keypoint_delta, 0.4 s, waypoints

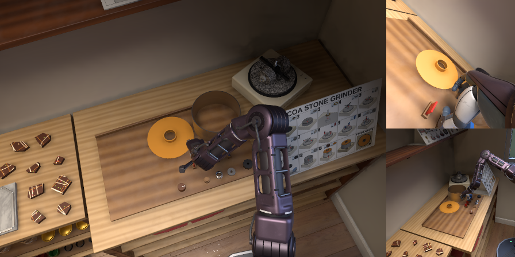R -74 1066 455, -2 100 0, -33 -1 95, 22, tips 14 15 90, 14 63 91, 5 37 62, -9 34 55, -18 33 50. Base. Camera 1156, -6 88 47, 100 7 0

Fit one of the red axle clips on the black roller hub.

R495514487506501497506501506t500500500i500500500m500500500r500500500l500500500 B500500500
